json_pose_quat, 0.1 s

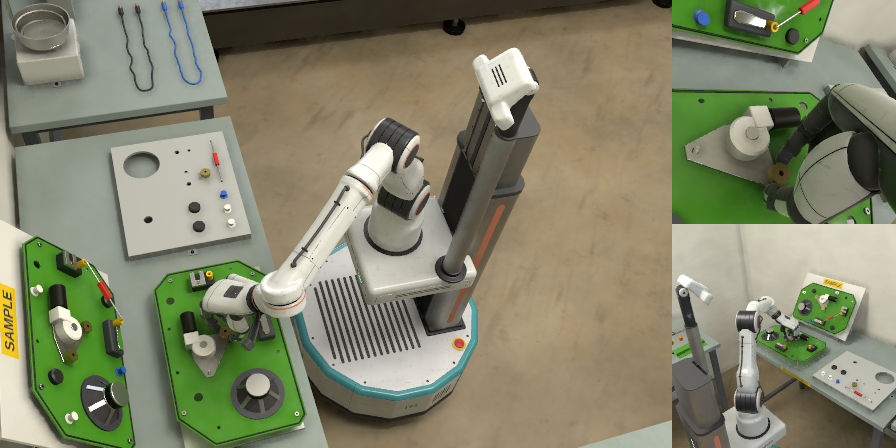R 591 289 53, 0 0 -100, 73 -68 0, 13, tips 21 43 176, 22 90 178, 10 64 99, -14 58 88, -30 58 79. Base. Camera 689 1105 1601, -23 -55 -80, -96 26 9
{"arm": {"position": [0.591, 0.289, 0.053], "rotation": [0.001, 0.917, 0.399, 0.001], "gripper": 0.013, "thumb": [0.021, 0.043, 0.176], "index": [0.022, 0.090, 0.178], "middle": [0.010, 0.064, 0.099], "ring": [-0.014, 0.058, 0.088], "little": [-0.030, 0.058, 0.079]}, "base": [0.000, 0.000, 0.000]}

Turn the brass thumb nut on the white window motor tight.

{"arm": {"position": [0.590, 0.289, 0.054], "gripper": 0.014, "thumb": [0.012, 0.042, 0.176], "index": [0.030, 0.090, 0.178], "middle": [0.009, 0.064, 0.098], "ring": [-0.014, 0.058, 0.089]}}
